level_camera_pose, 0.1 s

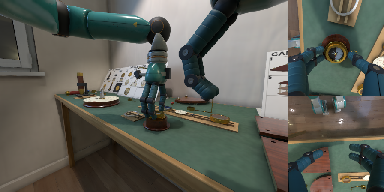R 109 19 106, 0 100 0, -74 0 67, 57, tips 0 -38 136, 12 37 137, -12 37 137. L 40 104 332, 0 100 0, 56 0 83, 54, tips 0 36 145, 12 -35 146, -12 -35 146. Base. Camera 152, 0 17 99, 100 0 0
R527505277500600500426500567057t500500500i500500500m500500500 L510526333500600500556500583054t500500500i500500500m500500500 B500500500

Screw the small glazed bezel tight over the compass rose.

R527505277499600500426500567057i500500501m500500501 L510526333499600500512500599055
